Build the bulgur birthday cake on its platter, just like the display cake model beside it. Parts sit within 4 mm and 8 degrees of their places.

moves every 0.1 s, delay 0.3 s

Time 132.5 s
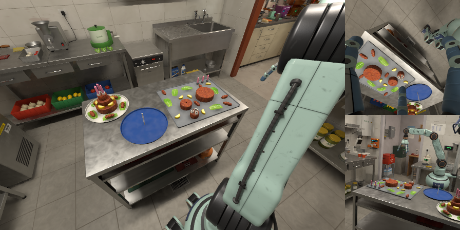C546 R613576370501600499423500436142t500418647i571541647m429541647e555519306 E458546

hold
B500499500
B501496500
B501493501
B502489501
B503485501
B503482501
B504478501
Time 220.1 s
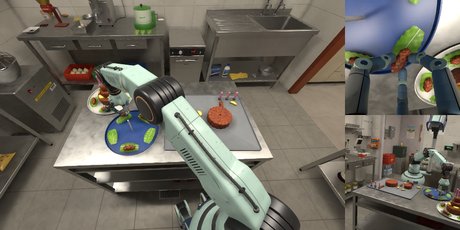C551 R427647373500600500438500578026t500478647i517510647m482510646e487564314 E480552

hold
hold
R500504501500499500500
R501508501500497500500
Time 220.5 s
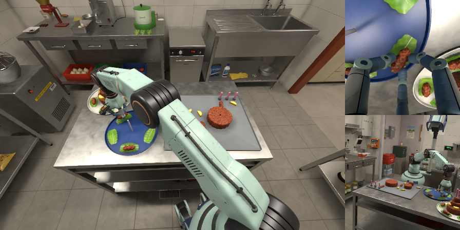C551 R426648373500600500439500579026t500478647i517510647m482510646e486565313 E480552

R502509501
R501507501500498500500
R500505500
R500503500
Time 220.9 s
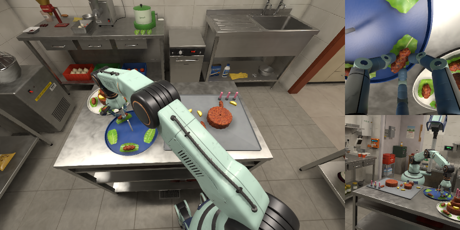C551 R426651373500600500437500577026t500478647i517510647m482510646e486566314 E480552

hold
hold
hold
Rt500503499i499498499m501498500
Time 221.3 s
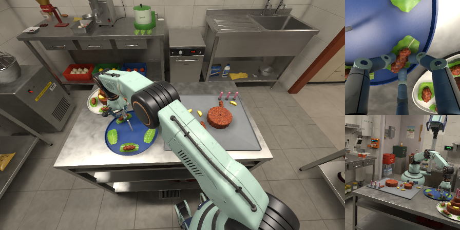C551 R426652373500600500436500577026t500478647i517510647m482510646e486566314 E480552

Rt500501500i499500500m501500500
R501495500t500498500i502501500m498501500
R502485500
R513480499
R532483497500499500500i502501500
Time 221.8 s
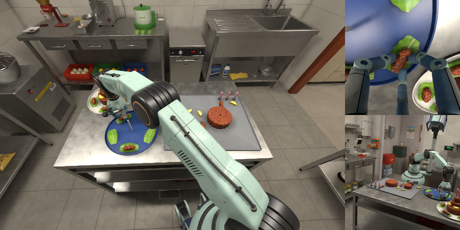C551 R426651373500600500436500577027t500477647i518511647m482511646e486566314 E480552

R547489494500498500500
R554492492500497500500t500501500
R555494492500497500500
R555495493499498499500
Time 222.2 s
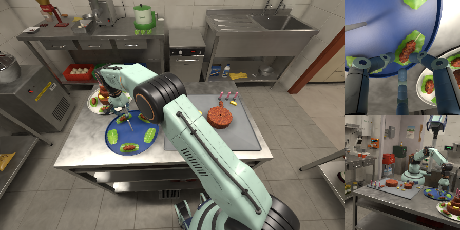C551 R439645372500600500435500576030t500476647i520512647m480511646e495551312 E480552

R554496494499498499500
R554496494499497499500
R555497494500497499500
R554498493500498499500
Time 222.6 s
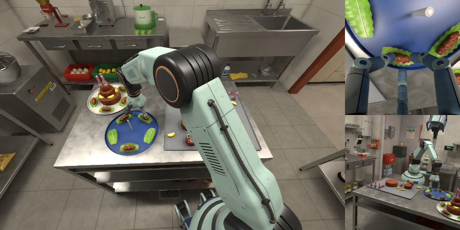C551 R459643368500600500432499573030t500477647i520512647m480511646e508536308 E480552

R555499493499498499500
R554498494499497500500
R555498495500497500500
R555498495500497499500
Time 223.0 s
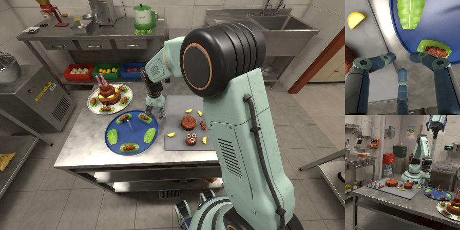C551 R483641365500600500429499571030t500477647i520512647m480511646e520527303 E480552

R556499494
R554501495500498499500
R554502495500497499500
R552503495500497499500
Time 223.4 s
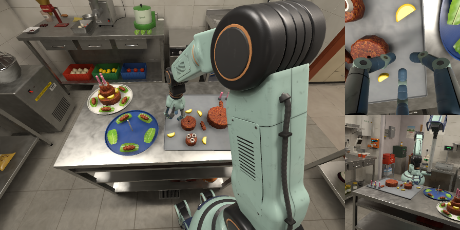C551 R507641362499600500426499568030t500477647i520512647m480511646e530521299 E480552

R549505494500498499500
R542507496500498499500
R532510497
R520513498500499499500
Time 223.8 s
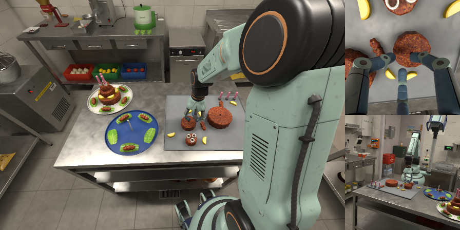C551 R533642359499600500424499564030t500477647i520512647m480511646e538519297 E480552

R509511498
R503505499
hold
R500500500
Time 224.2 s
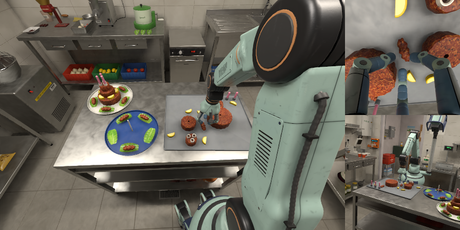C551 R543647358499600500423499563030t500477647i520512647m480511646e541520299 E480552

hold
Rt500490500i508504500m491505500
R499501499
R500505499t500492500
R500510500m497502500
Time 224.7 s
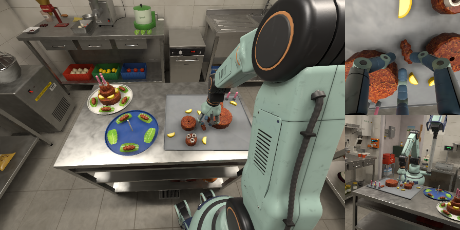C551 R543647358500600500423500563033t500475647i521512647m479512646e541520299 E480552

R500513501
R500513500
R500511499
R500508500
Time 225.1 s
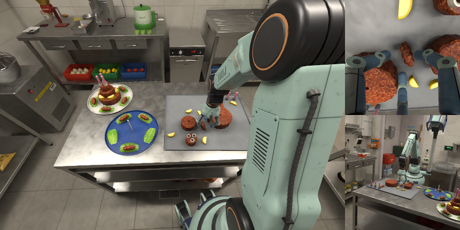C551 R543652358500600500423500563049t500468647i528516647m472516646e541522301 E480552

R500505500
hold
hold
hold
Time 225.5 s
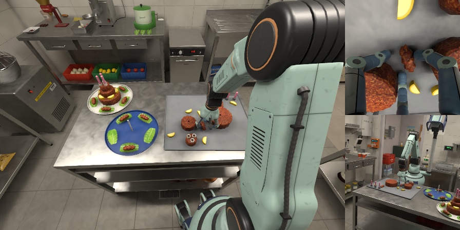C551 R543655358500600500422500563049t500468647i528516647m472516646e541523304 E480552

Rt500505500i495498500m504498500
hold
Rt500505500i495498500m504498500
Rt500505500i495497500m504498500
Rt500505500i496497500m504498500
Rt500505500i496497500m504498500
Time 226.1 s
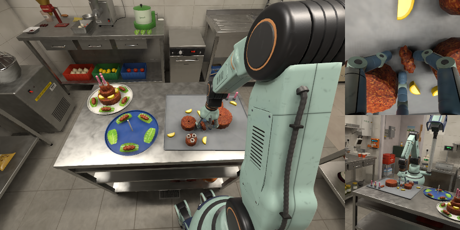C551 R543655358500600500423500563041t500472647i524514647m475515646e541523304 E480552

Rt500505500i495497500m504497500
Rt500505500i495497500m504497500
Rt500505500i499500500m499500500
Rt500503498i495497497m504498498
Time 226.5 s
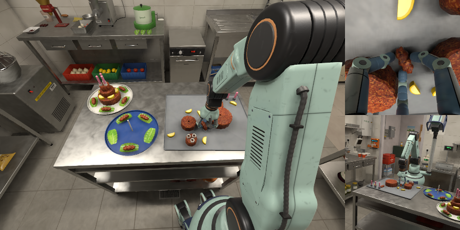C551 R543655358500600500423500563030t500478647i520511647m479512647e541523304 E480552

hold
Rt500504498i493495497m507497498
Rm506498499
Ri494496498m505499499
hold
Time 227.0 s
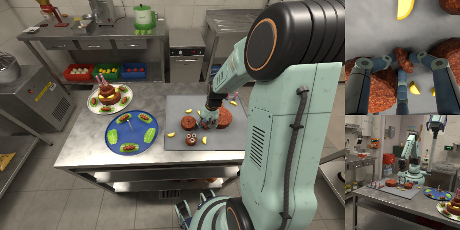C551 R543655358500600500423500563027t500480646i519511647m480511646e541523304 E480552

hold
R500495500
R500485500
R494476499500502500500
R483469497500505500500
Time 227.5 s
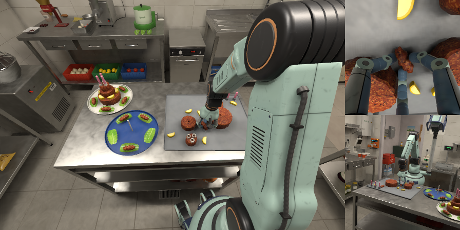C551 R543653358500600500423500563026t500481646i519511647m481511646e541523303 E480552

R469471495499507500500
R456478492499508500500m505500498
R450488490500508500500
R448495490500508500500
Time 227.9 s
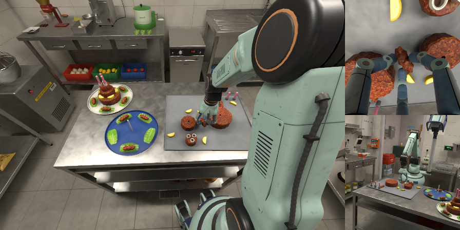C551 R536642357500600500427500568026t500481646i519511647m481511646e539518295 E480552

R448500490500508501500
R447503490500509501500
R447506489500509501500
R446507489499508501500
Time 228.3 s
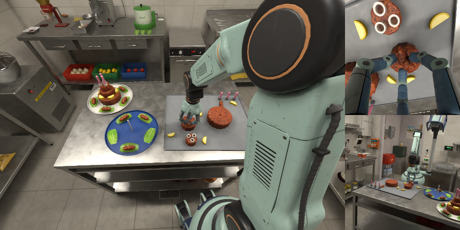C551 R513639353501600500436500577025t500481646i520511647m482511646e532517291 E480552

R446507489499508501500
R446507490500508501500t500502499i492496497m504500499
R451508491500508501500
R458509491500507501500
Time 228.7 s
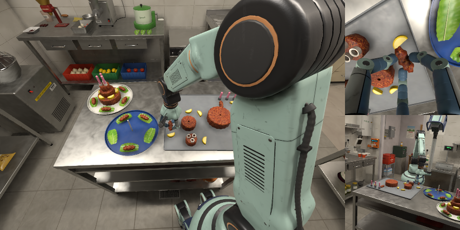C551 R487642347501600500448501585025t500481646i520511647m482511646e523520293 E480552

R467510493500505501500
R477511495500504501500
R487509498
R495505499
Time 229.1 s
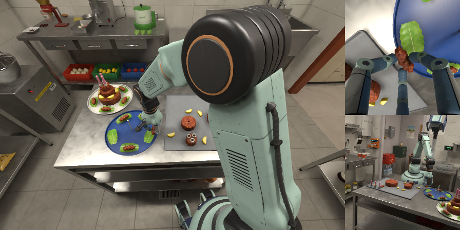C551 R472645345501600500455500589025t500481646i519511647m482511646e514525296 E480552

R499501500500500501500
hold
hold
R501505500500508500500
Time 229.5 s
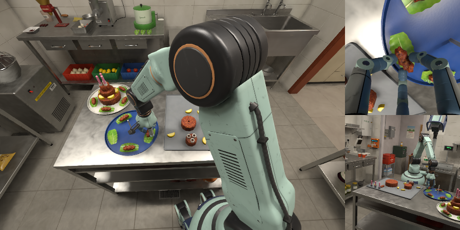C551 R468648344500600500457500590025t500481646i519511647m482511646e512526297 E480552

R502509499500515500500
R502510499500513500500
R501509500500508500500
R500506500
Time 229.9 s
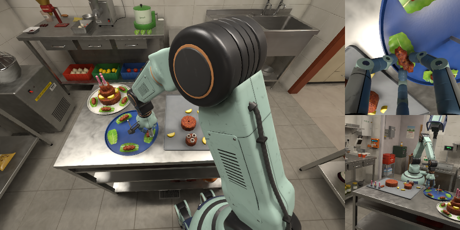C551 R469650344500600500470500595025t500481646i519511647m482511646e511527298 E480552

R499503500
hold
R500501500
hold
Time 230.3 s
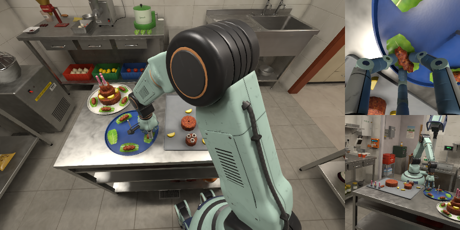C551 R469652344500600500474500597025t500481646i519511647m482511646e511528299 E480552

hold
Rt500501500i494497498m503500499
Ri498499499m501500500
Rt500499500i501501500m499501500
Rt500497500i503502500m497502500
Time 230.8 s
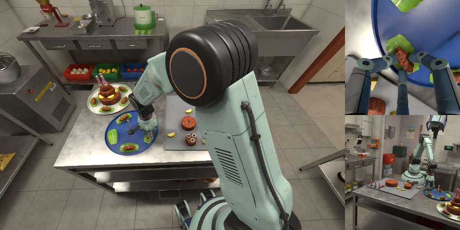C551 R469653344500600500474500597026t500481646i519511647m482511646e510528299 E480552

Ri502501500
Rt500497500m499500500
R500498501t500498500i500500499
R502489501t500498500
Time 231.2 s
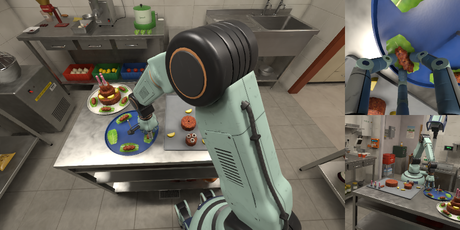C551 R469653344500600500474500597029t500479646i521512647m480512646e510528299 E480552

R506480503500501500500
R521480512500505500500i499500500
R537485521500509500500m499500500
R546490527500511500500
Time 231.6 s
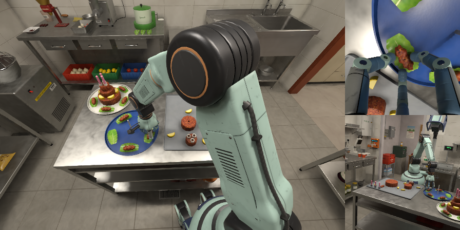C551 R470648344500600500475500597032t500476647i521512646m480512646e513526297 E480552

R547492528500511500500
R548493526500511499500
R549493526500512499500
R549494526500512499500
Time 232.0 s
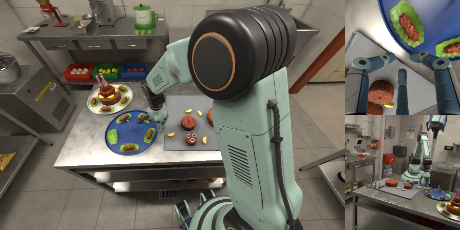C551 R485643353499600500487500599032t500476647i521512647m479512646e521523298 E480552

R549496527500512499500
R549497527500511499500
R550497526501511500500
R549497526501512500500
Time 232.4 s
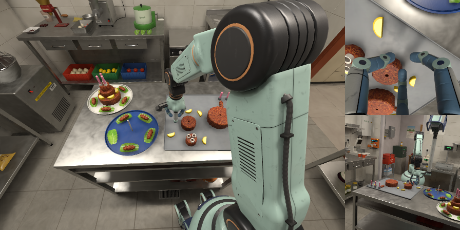C551 R507640365500600500505500600032t500476647i521512647m479512646e530523301 E480552

R549497527500512499500
R547498527500511499500
R548499527500511499500
R549498527501512499500
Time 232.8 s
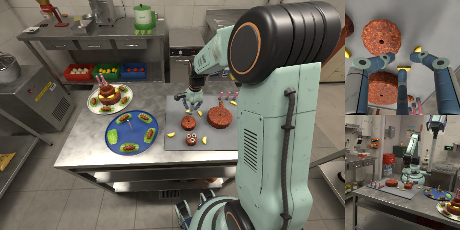C551 R531639377499600500525501597032t500476647i521512647m479512646e537526307 E480552

R549499526501512499500
R548502526500511499500
R546507525500511499500
R540511521501510500500
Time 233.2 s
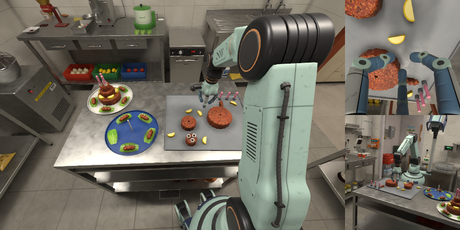C551 R553638389499600500541500591032t500476647i521512647m479512646e546531314 E480552

R533514517501509500500
R521516511501507499500
R510517506500504499500
R503511502
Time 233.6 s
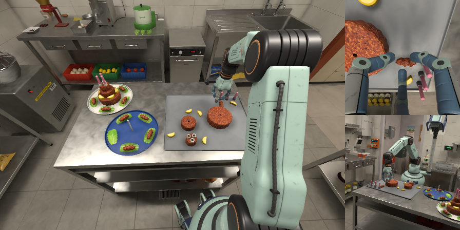C551 R571642398499600500555501584032t500476647i521512647m479512646e554540322 E480552

hold
R500500500501500500500
hold
hold
